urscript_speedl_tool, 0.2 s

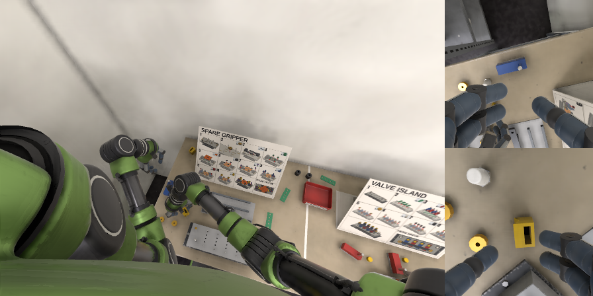R -184 896 214, 0 100 0, 80 0 60, 39, tips 0 -29 145, 12 27 146, -12 27 147. L -274 731 358, 0 100 0, 58 0 82, 24, tips 0 21 146, 12 -19 146, -12 -20 147. Base. Head 16 59. Camera 974, 0 86 51, 100 0 0

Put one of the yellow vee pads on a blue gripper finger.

speedl(in_tool([-0.001, 0.001, 0.001, -0.01, -0.01, 0.00]), a=5) # right
rq_move(176) # right
set_thumb([0.000, 0.000, 0.000]) # right
set_index([0.000, 0.000, 0.000]) # right
set_middle([0.000, 0.000, 0.000]) # right
speedl(in_tool([0.000, 0.000, 0.000, 0.00, 0.00, 0.00]), a=5) # left
rq_move(207) # left
set_thumb([0.000, 0.000, 0.000]) # left
set_index([0.000, 0.000, 0.000]) # left
set_middle([0.000, 0.000, 0.000]) # left
set_base([0.000, 0.000, 0.00])
set_head([0.00, 0.00])
